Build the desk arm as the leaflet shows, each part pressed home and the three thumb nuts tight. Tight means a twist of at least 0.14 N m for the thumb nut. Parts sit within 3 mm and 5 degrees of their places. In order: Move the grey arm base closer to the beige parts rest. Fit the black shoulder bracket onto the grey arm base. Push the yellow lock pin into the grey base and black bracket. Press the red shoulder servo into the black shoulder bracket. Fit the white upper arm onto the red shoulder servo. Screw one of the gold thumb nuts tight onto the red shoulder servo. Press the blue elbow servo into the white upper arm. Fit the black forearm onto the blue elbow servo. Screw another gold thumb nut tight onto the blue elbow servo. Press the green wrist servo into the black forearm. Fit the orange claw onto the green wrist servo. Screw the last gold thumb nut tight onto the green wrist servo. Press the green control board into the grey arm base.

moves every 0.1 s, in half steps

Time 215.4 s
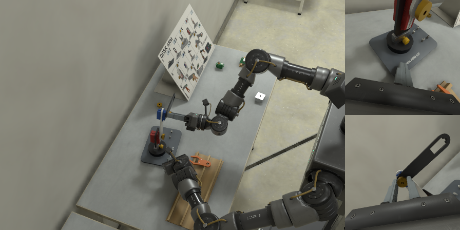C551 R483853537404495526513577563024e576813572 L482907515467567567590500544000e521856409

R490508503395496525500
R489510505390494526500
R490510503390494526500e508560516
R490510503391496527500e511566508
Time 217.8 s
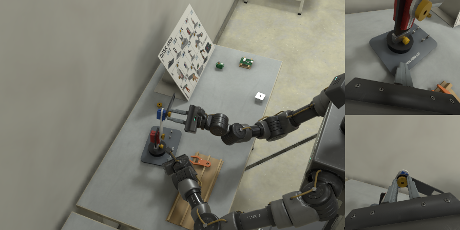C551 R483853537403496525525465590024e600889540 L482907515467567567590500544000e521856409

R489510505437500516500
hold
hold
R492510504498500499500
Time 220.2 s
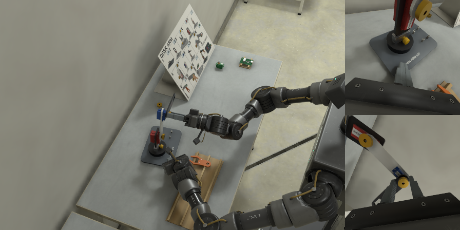C551 R483853537404495527482437425034e590868568 L482907515467567567590500544000e521856409

R492506501599502473500e479444532
R490508503599504473500
R490508503597504472500e478436523
R490506500600504472500e477430521
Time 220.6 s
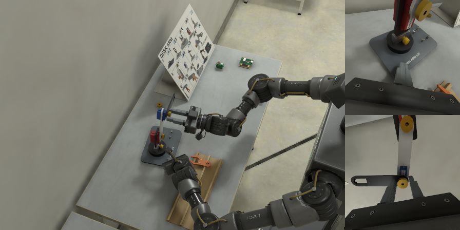C551 R483853537404495526474510404034e585856574 L482907515467567567590500544000e521856409

R492506501599504473500e480430517
R492508501599504473500
R490508503600504472500e481426509
R490506500597504472500e482422504
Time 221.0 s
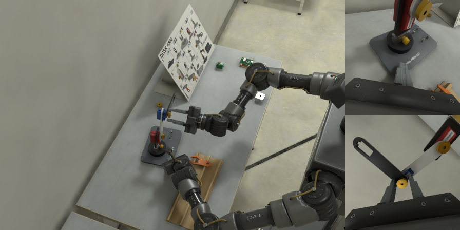C551 R483853537403495526480578440034e581840576 L482907515467567567590500544000e521856409

R492506501599504473500e486424499
R492508501599504473500
R492508501590504474466
R492508501556502481500
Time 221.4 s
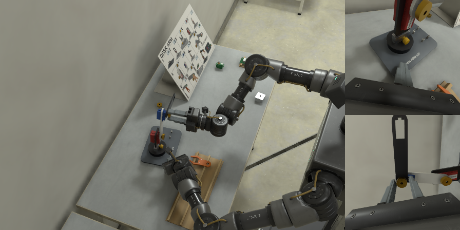C551 R483853537403495525495600500034e578825575 L482907515467567567590500544000e521856409

R492508501518500493500
hold
R490510503
hold
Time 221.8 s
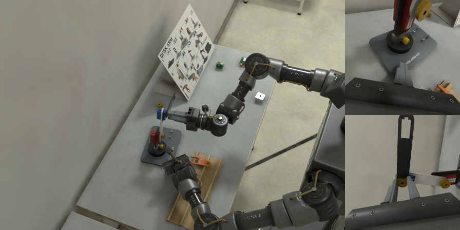C551 R483853537403496525498600508024e578823575 L482907515467567567590500544000e521856409

R490510503490500500500
R490510503456498510500
R490510503419498520500e509552504
R490510503401496524500e515568506
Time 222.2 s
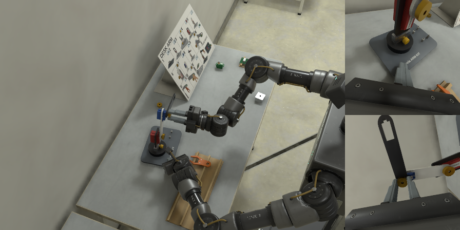C551 R483853537403495526487594469024e578829576 L482907515467567567590500544000e521856409

R490510503398496524500e515574503
R489510505395496525500e519580501
R489510505395496525500e521582495
R489510505397496526500e523580489
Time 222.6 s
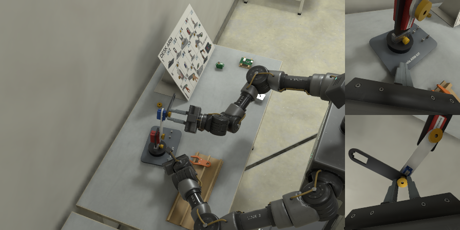C551 R483852537403496526475543413024e582845576 L482907515467567567590500544000e521856409

R489512505397496526500e521572485
R490512503400496526500e521570481
R490512503398496524500e522570477
R489512505398496524500e523566472
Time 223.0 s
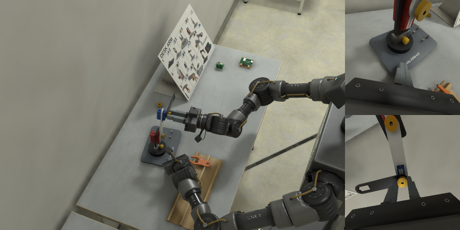C551 R483852537404496526477467409024e587860572 L482907515467567567590500544000e521856409

R489512505397496526500e524562468
R489512505397496526500e523558465
R489512505397496526500e523556462
R489512505397496526500e522552459
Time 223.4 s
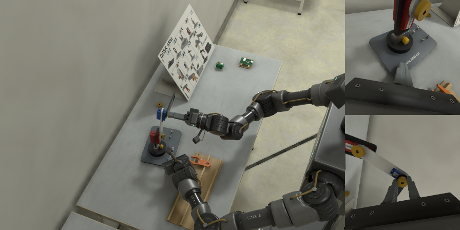C551 R483853537404496526492410457024e591872565 L482907515467567567590500544000e521856409

R490512503397496526500e522548457
R491512506397496526500e523546452
R491512506397496526500e522542449
R489510505397496526500e520538445
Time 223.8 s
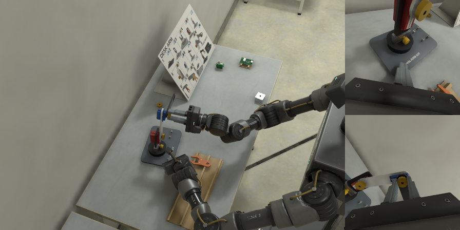C551 R483853537404496526510403523024e596882555 L482907515467567567590500544000e521856409

R489510505397498526500e518534444
R491510506397498526500e518530441
R491510506400498526500e519526440
R491510506397498526500e517522436
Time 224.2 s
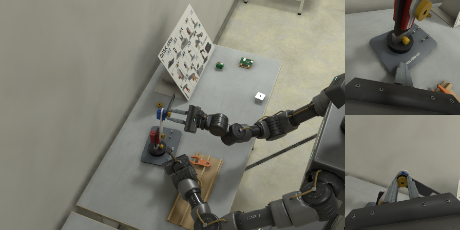C551 R483853537403497526525458587024e599888542 L482907515467567567590500544000e521856409

R492510504405498525500e512516449
R490510503441500516500e506506475
R489510505479500505500e502500494
hold
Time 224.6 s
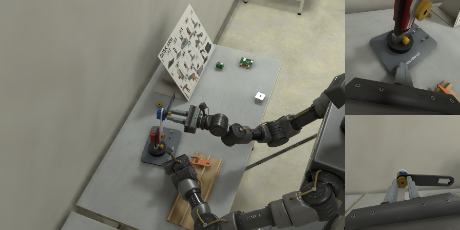C551 R483853537403497526526494596024e601890536 L482907515467567567590500544000e521856409

hold
R490510503501500498510
hold
hold
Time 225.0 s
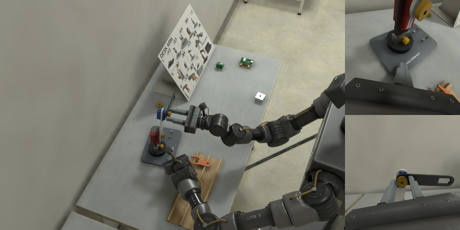C551 R483853537403497526526494596034e601890536 L482907515467567567590500544000e521856409

hold
R492506501507502498500
R492506501541502488500
R490506503580502479500e487486552
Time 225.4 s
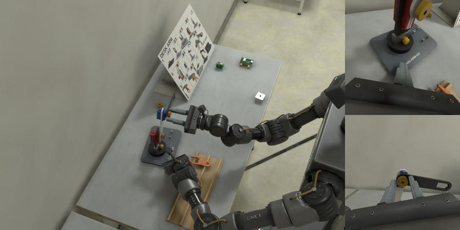C551 R483853537404497526526472592034e600889537 L482907515467567567590500544000e521856409

R491506506596504474500e483480564
R492508504599504473500e482476561
R492506501599504473500e483472557
R490506500599504473500
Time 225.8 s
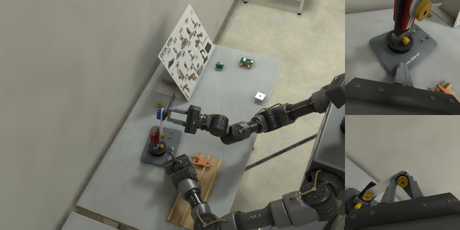C551 R483853537404496527516412545034e597884551 L482907515467567567590500544000e521856409

R489508502599502473500e481464553
R490508503600502472500e480458555
R492506504599504473500e479456549
R492506501599504473500e479454542
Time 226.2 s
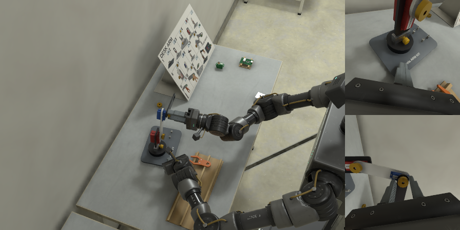C551 R483853537404495527499402481034e593876562 L482907515467567567590500544000e521856409

R492508501599504473500
R489508502597504472500e480450535
R490506503597504472500e477442535
R490506503599504473500e478440533
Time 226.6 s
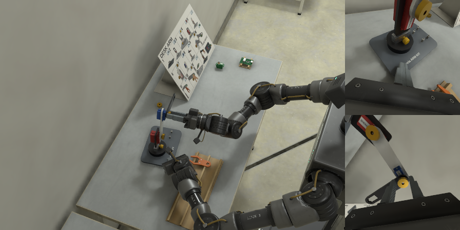C551 R483853537404495526479453414034e588864570 L482907515467567567590500544000e521856409

R492508501599504473500e480440527
R490508500597504472500e481436523
R492506501597504472500e482432521
R490506503599504473500
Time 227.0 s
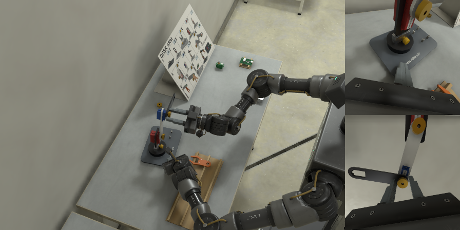C551 R483853537404495526474529408034e584850575 L482907515467567567590500544000e521856409

R492508501597504472500e480428510
R490508500599504473500e484424505
R490506500599504473500e483426500
R492508501597504472500e486428499
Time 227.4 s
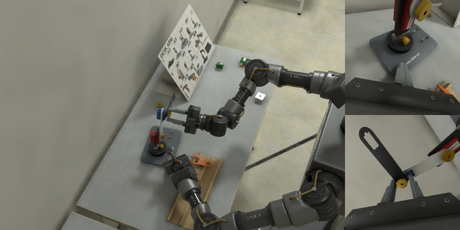C551 R483853537403495526484588455034e579834576 L482907515467567567590500544000e521856409

R492508501597504472500
R490506503592504473466
R492508501555502483500
R493508502518500493500
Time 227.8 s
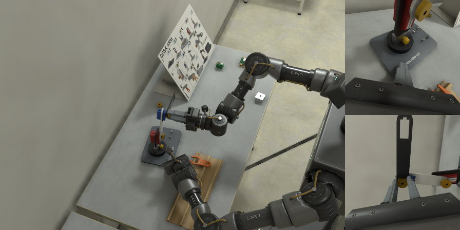C551 R483853537403496525498600507024e578822575 L482907515467567567590500544000e521856409

hold
R490510503492500501500
R492510501456498510500
R492510501420496518500
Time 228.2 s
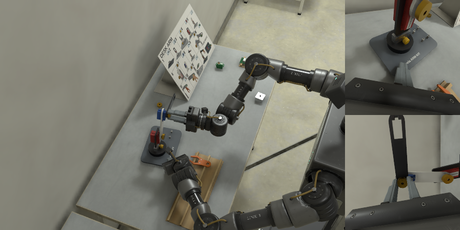C551 R483853537403495526492599486024e578824575 L482907515467567567590500544000e521856409

R490510503402496522500
R490510503399496523500e515572506
R490510503398496524500e516570502
R490510503401496524500e520578497
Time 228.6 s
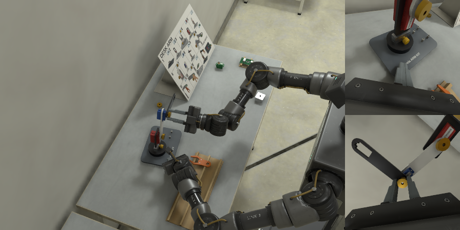C551 R483853537403496526478568430024e581839576 L482907515467567567590500544000e521856409

R490510503400496526500e522578494
R490510503400496526500e521572488
R489510505400496526500e522572484
R489510505398496524500e524570480
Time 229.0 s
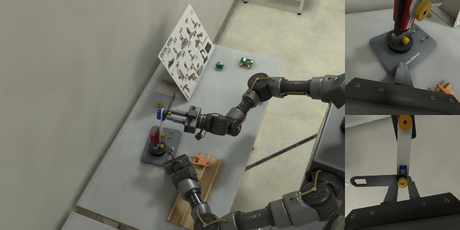C551 R483853537404495526474498403024e585855574 L482907515467567567590500544000e521856409

R492510504397496526500e523566475
R492510504400496526500e523562472
R489510505400496526500e522558469
R489510505400496526500e520554465
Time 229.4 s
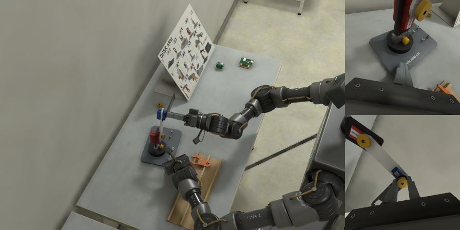C551 R483853537404496526487422439024e589868568 L482907515467567567590500544000e521856409

R491510506400496526500e521552461
R492510504400496526500e522550457
R490510503397496526500e521548454
R489510505400496526500e520544453
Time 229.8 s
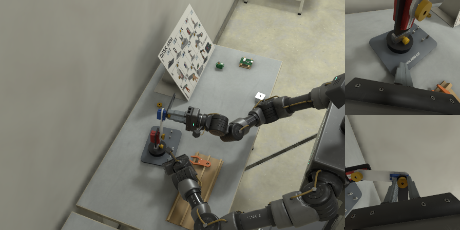C551 R483853537404496526504400500024e594878559 L482907515467567567590500544000e521856409

R491510506400496526500e519540450
R491510506403498524500e519534450
R491510506427498519500e513524458
R491510506451500513500e510516470
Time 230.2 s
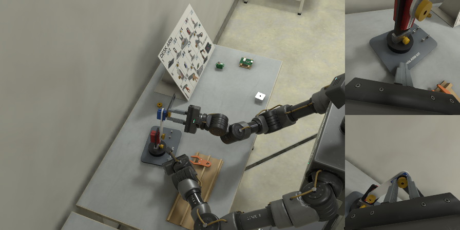C551 R483853537403497526520425563024e597885549 L482907515467567567590500544000e521856409

R491510506457500511500e508512476
R489510505460500511500e508510476
R490510503461500509500e506510475
R492512504464500508500e506510475
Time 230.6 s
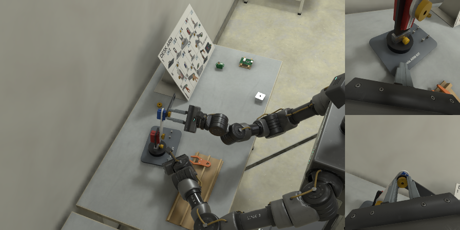C551 R483853537403497526523443579024e599887545 L482907515467567567590500544000e521856409

R490510503474500506500e503506482
R490510503
hold
hold
R490508503496502499513
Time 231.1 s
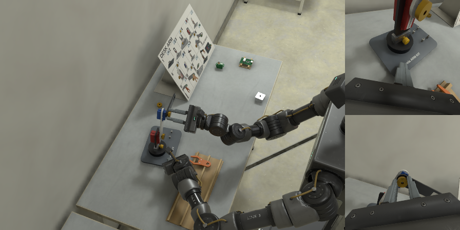C551 R483853537404496526525452584025e599888543 L482907515467567567590500544000e521856409

hold
hold
hold
R496508502 L498542496494502495500
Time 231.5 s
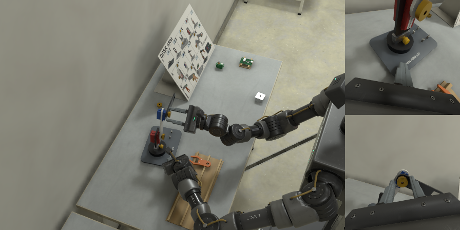C551 R483853537404497527525453585038e599888542 L482907515467567567590500544000e521856409

R503508500 L494516501497502498500
R511508495 L493492502498500499500
R521504495 L496474505
R526496494513494499500 L501458516508498496500
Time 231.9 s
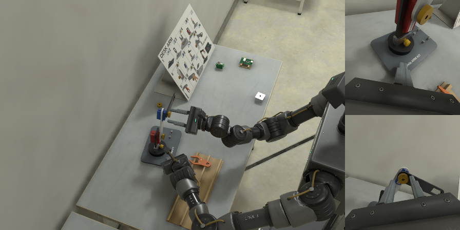C551 R485854536404497527525453585038e601890542 L481905515468567567590499544000e520854408

R523490492534488498500e517504555 L506454532521496491500
R518490496557480497497e517496592 L516464559527494487500
R518492503575472495500e525486625 L526476590523496492500
R527498514582466493500e535470652 L531494604509500501500
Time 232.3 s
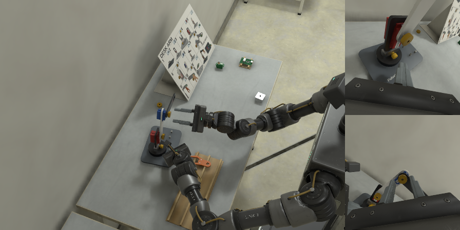C551 R490852535401493511513423563035e605889559 L484897528470557576588485545000e521857414

R540506529586462491500e545448669 L530512601496504509500
R549516545585460488500e553426672 L522528578488504516500
R552526561585458485500e559402667 L509538549485506517500
R556536576579460483500e563392645 L501540523489504512500
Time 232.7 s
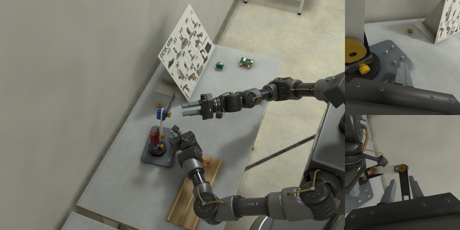C551 R500855544402504481495400505035e616875594 L489902545467559574590497543000e523858431

R559542592575462483500e566390623 L498536506494502505500
R558542600565466483500e562398595 L501528498
R557540608557470480500 L501520498
R553540611551472481500 L501524498
